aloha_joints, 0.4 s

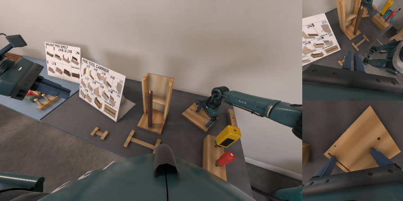R joints 71 39 -96 66 -91 67 -81, 535 -277 28, -2 8 -100, 96 30 0, 104. L joints 89 101 -72 125 124 -73 139, 340 314 356, 28 -57 -77, -91 -42 -2, 9. Torso joints 480. Base. Head 6 46. Camera 108 9 590, 70 7 -72, 10 -100 0
[1.555, 1.757, -1.259, 2.175, 2.171, -1.270, 2.419, 0.08, 1.236, 0.684, -1.672, 1.144, -1.593, 1.163, -1.411, 0.95, 0.480, 0.000, 0.000, 0.000, 0.099, 0.798]

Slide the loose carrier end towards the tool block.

[1.556, 1.751, -1.256, 2.173, 2.168, -1.272, 2.426, 0.09, 1.233, 0.718, -1.724, 1.281, -1.685, 1.146, -1.475, 0.95, 0.479, 0.000, 0.000, 0.000, 0.098, 0.798]
